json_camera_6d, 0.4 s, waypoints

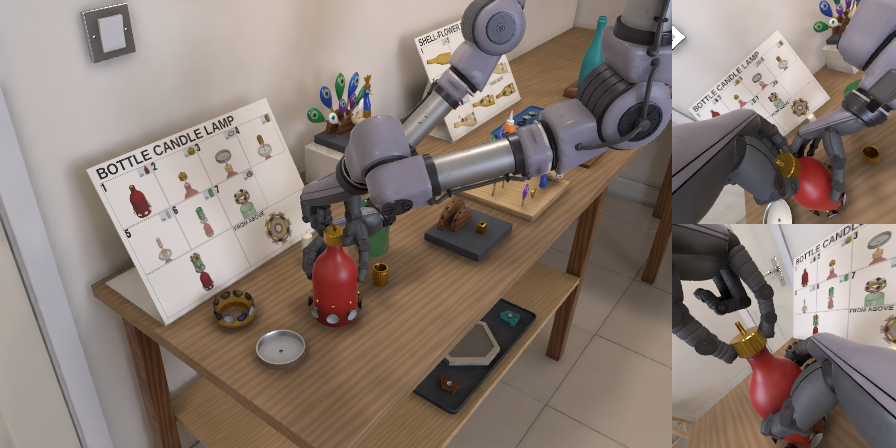R 1 85 1075, -15 88 -44, -99 -9 14, 73, tips 15 5 125, 25 93 127, 5 93 125, -15 90 121, -37 90 109. L 0 13 1025, 1 84 54, 71 38 -60, 29, tips 15 -24 124, 22 -68 125, 5 -69 125, -11 -40 66, -27 -38 59. Base. Camera 742, -1 -84 -54
{"right": {"position": [0.001, 0.085, 1.075], "rotation": [-0.088, -0.457, -0.885, -0.985, -0.090, 0.145], "gripper": 0.073, "thumb": [0.015, 0.005, 0.125], "index": [0.025, 0.093, 0.127], "middle": [0.005, 0.093, 0.125], "ring": [-0.015, 0.090, 0.121], "little": [-0.037, 0.090, 0.109]}, "left": {"position": [0.000, 0.013, 1.025], "rotation": [0.706, -0.392, 0.590, 0.708, 0.376, -0.597], "gripper": 0.029, "thumb": [0.015, -0.024, 0.124], "index": [0.022, -0.068, 0.125], "middle": [0.005, -0.069, 0.125], "ring": [-0.011, -0.040, 0.066], "little": [-0.027, -0.038, 0.059]}, "base": [0.000, 0.000, 0.000]}

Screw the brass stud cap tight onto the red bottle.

{"right": {"position": [0.001, 0.084, 1.075], "rotation": [-0.088, -0.459, -0.884, -0.986, -0.085, 0.143], "gripper": 0.058, "thumb": [0.016, 0.035, 0.122], "index": [0.024, 0.080, 0.127], "middle": [0.005, 0.082, 0.125], "ring": [-0.015, 0.086, 0.122], "little": [-0.037, 0.090, 0.109]}, "left": {"position": [-0.001, 0.013, 1.025], "rotation": [0.998, 0.032, -0.058, -0.066, 0.539, -0.840], "gripper": 0.013, "thumb": [0.016, -0.043, 0.120], "index": [0.021, -0.060, 0.123], "middle": [0.005, -0.059, 0.122], "ring": [-0.011, -0.040, 0.060], "little": [-0.027, -0.038, 0.055]}, "base": [0.000, -0.001, 0.001]}
